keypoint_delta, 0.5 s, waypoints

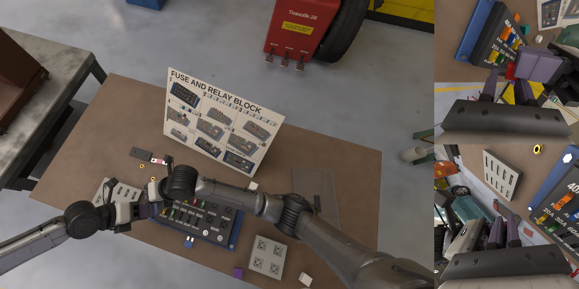R -210 667 80, -69 71 -14, 69 71 14, 8. L -220 674 37, 69 71 14, 69 -71 14, 33. Base. Head -11 69. Camera 1660, 0 93 36, 100 0 0

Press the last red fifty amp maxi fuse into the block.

R500500500506506501495495499 L500500500508491502491508498 B500500500 E500500
